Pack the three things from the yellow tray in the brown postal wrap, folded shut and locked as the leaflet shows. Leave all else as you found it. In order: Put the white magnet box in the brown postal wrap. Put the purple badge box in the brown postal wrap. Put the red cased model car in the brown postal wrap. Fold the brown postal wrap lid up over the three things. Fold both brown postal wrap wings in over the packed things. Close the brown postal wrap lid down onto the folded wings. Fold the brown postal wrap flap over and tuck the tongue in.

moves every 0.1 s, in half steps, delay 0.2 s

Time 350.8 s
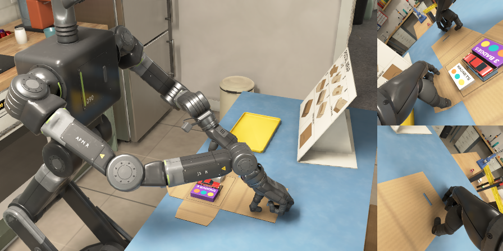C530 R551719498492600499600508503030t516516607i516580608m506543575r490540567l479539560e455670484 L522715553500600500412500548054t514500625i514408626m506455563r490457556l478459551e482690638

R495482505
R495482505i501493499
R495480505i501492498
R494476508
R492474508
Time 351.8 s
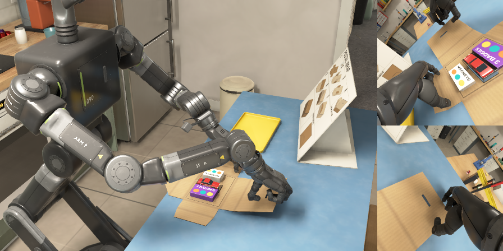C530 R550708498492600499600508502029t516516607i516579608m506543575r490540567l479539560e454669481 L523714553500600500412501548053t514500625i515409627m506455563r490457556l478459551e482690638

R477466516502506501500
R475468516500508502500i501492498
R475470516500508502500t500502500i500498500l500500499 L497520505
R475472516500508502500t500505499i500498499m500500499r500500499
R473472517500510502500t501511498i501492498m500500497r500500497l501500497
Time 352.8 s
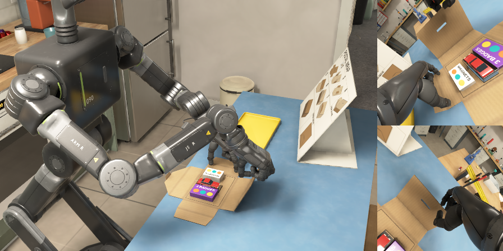C530 R539693505492600501599508486002t518535602i519560602m506543571r490540563l479539556e452670477 L522714553500600500412500548053t514500625i515409627m506455563r490457556l478459551e482690638

R471500516500508500500t500489504i498511507m500501504r500501504l500500504
R473504515500508500500i497514507m500502504
R478506512t499488504i497515506m500500505l500500503
Rt500495502i498508503r500500502l500500502
R496500501500502502500i499503501
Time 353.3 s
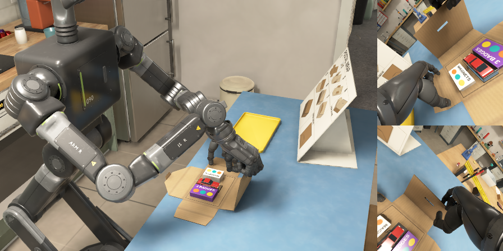C530 R531693509492600502597508478012t518530605i517569608m507545572r491541565l479539558e449673477 L522714553500600500412500548053t514500625i515409627m506455563r490457556l478459551e482690638

Ri500499500m500499501
Ri500497499
Rt500501500i501496499m499500501
Ri501495498
R502502500i501494498
Ri501494498
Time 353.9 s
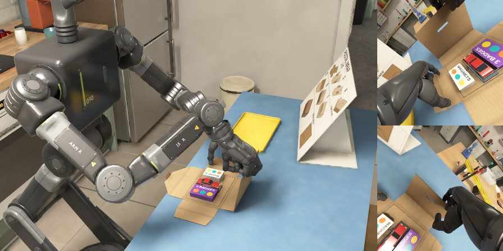C530 R530693509491600502597509477016t518527607i516572610m506543574r491540566l479539560e449674477 L522714553500600500412500548053t514499625i515409627m506455563r490457556l478459551e482690638

hold
Ri501495498
hold
Rm501501501
Ri500497498
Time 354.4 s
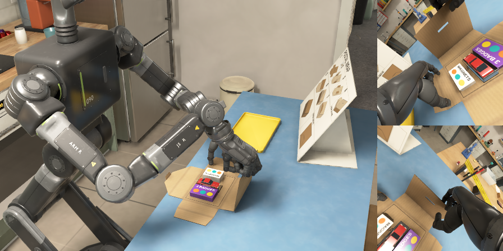C530 R530693509491600502597509477013t518528607i517568609m506543574r491540566l479539560e449674477 L522714553500600500412500548053t514499625i515409627m506455563r490457556l478459551e482690638

Rt500504499i500499499
Rt500504500
Rt500504500
hold
Ri500499500
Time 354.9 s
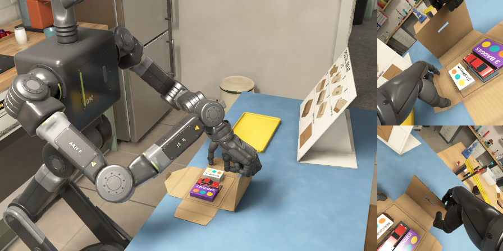C530 R530693509491600502597509477009t518531607i517567608m507544574r491540566l479539560e449674477 L522714553500600500412500548053t514499625i515409627m506455563r490457556l478459551e482690638

Rt500498500
Rt500499499i501497499m500500499r499500499l500500499
Rt500502498i501494498m500500497r499500497l500500498
Rt500506497i501492496r500500497l501500497
Rm500500497r500500497
Rt501505498i501494498m500500497r500500497l501501497
Rm500500497r500500497
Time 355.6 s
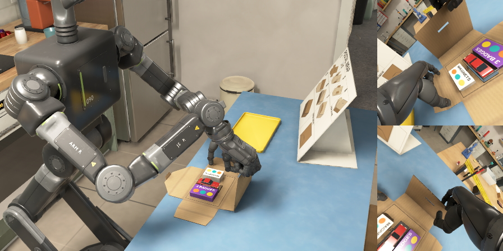C530 R530693509491600502597509478005t518534605i518563607m507544571r490540564l479539558e449674477 L522714553500600500412500548053t514499625i515409627m506455563r490457556l478459551e482690638

Rt500502500m500500497r500500497l500500498
Rt500502500i501497500m500500497r500500497l500500498
Rt500503500i501496500m500500497l500500498
Rt500503500m500500497r500501497l500501498
Rt500503500i500497500l500501498
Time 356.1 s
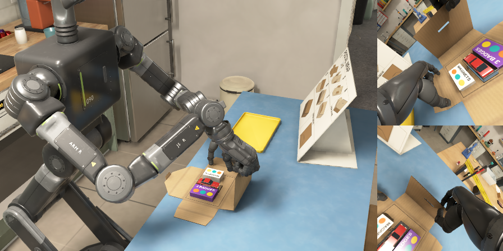C530 R530693509491600502597509478000t518539603i519558605m507544567r490540560l479540554e449674477 L522714553500600500412500548053t514499625i515409627m506455563r490457556l478459551e482690638

Ri500497499m500501498
Rt500503499i500496499r500501499l500501499
Rt500504499i501495499
Ri501495498r499502499
Rt500505498i501495498
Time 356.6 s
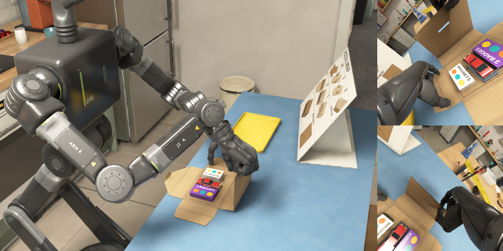C530 R531693510491600502597509477000t518541604i519556606m507545563r490541557l478541551e449674477 L522714553500600500412500548053t514499625i515409627m506455563r490457556l478459551e482690638

Ri501494497
R494496501497500497500t500506497
R479482505494500483500i501493497
R460470512492500469500
R445470518491500463500
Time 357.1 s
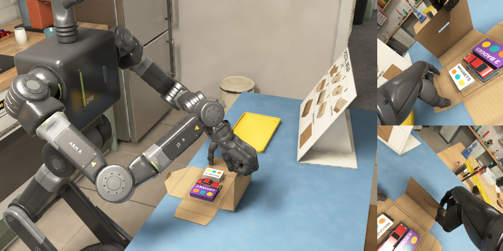C530 R530693510492600502597508477000t518541605i519556607m507545563r490543556l478542551e448674477 L522714553500600500412500548053t514499625i515409627m506455563r490457556l478459551e482690638

R437476522491500463500
R434488523491500463500
R434498525490500461500e433538480
R434510523490500461500
R434518523490500461500
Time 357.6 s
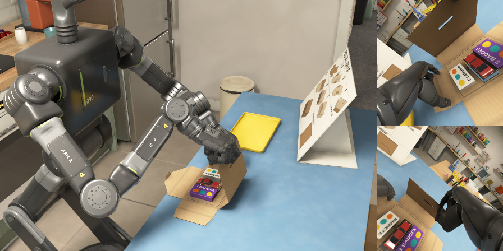C530 R519687514522597494595478478000t519541605i519556608m507545563r490543556l478542551e437683472 L522714553500600499412500548053t514499625i515409627m506455563r490457556l478459551e482690638

R435526522491500463500
R439530521491500463500
R445536518492500467500
R451540516493500473500
R456546515495500479500e435516498
